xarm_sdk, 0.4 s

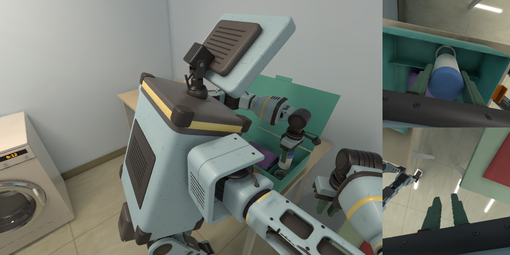R 341 -376 1001, 2 4 -100, 71 -71 -1, 20. L 505 -113 942, 0 -1 -100, -98 -17 0, 50. Base. Camera -179 -504 1547, 37 75 -55, 89 -45 -2
right.set_servo_cartesian([340.8, -375.9, 1000.5, -179.4, -2.4, 44.8])
right.set_gripper_position(153)
left.set_servo_cartesian([505.4, -113.3, 941.8, -179.8, -0.4, -80.0])
left.set_gripper_position(386)
base.move(0.0, 0.0, 0.0)

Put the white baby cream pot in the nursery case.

right.set_servo_cartesian([340.5, -376.1, 1000.5, -179.4, -2.4, 44.8])
left.set_servo_cartesian([505.7, -113.9, 903.0, -179.7, -0.4, -80.0])
left.set_gripper_position(341)
base.move(-0.1, 0.2, 0.0)
